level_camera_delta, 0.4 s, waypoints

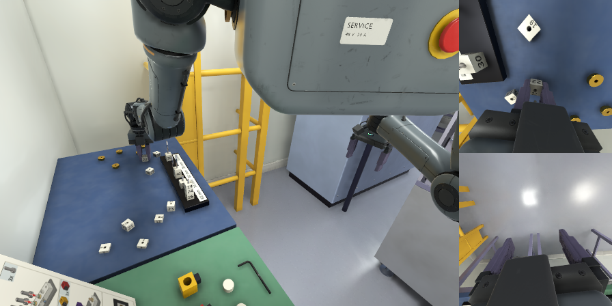R 492 403 675, 0 100 0, 56 0 -83, 94. L -354 512 841, 0 100 0, -98 0 -21, 23. Base. Camera 538, 2 50 87, 100 -3 0

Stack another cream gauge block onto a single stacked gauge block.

R500500500 L557435455500553500477
